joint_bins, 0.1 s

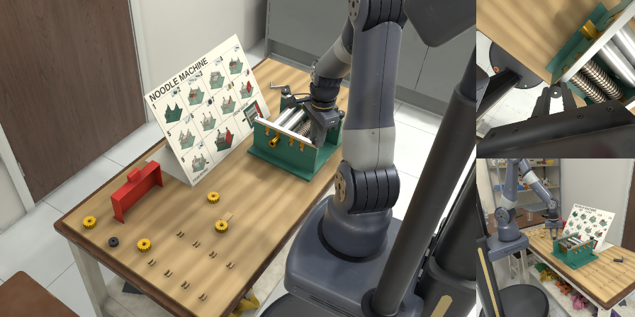R joints 52 25 114 0 41 -103, 258 -254 903, 0 0 -100, 78 -62 0, 23. Torso joints 505. Base. Camera -36 744 1791, 35 -64 -69, -87 -49 1

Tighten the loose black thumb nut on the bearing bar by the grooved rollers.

128 128 127 128 129 171 0 128 128 128 128
